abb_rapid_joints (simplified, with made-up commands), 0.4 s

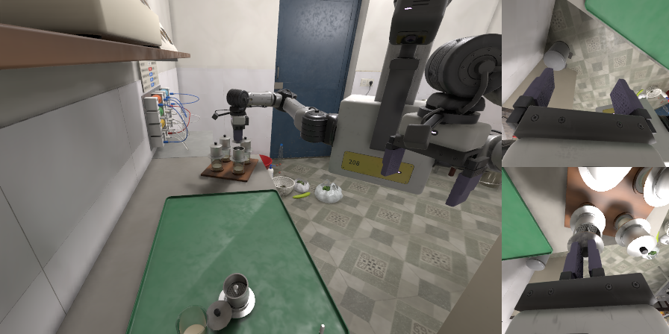R joints 85 143 -74 132 -79 97 -141, 74 -570 999, 0 0 -100, -76 -66 0, 12. L joints 110 25 -80 95 111 -106 44, 474 71 1152, 0 0 -100, -52 -86 0, 94. Torso joints 238. Base. Camera 908 2 1329, -78 -46 -43, -52 85 2
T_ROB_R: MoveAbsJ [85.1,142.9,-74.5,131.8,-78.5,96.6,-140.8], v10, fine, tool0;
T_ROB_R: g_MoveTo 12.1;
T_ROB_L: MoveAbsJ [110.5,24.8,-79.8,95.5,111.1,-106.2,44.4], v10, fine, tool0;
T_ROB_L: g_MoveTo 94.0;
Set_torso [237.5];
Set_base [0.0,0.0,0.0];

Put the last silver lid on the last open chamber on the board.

T_ROB_R: MoveAbsJ [85.4,143.5,-76.2,131.9,-79.8,95.8,-141.5], v30, fine, tool0;
T_ROB_R: g_MoveTo 7.1;
Set_base [-0.1,0.2,0.0];
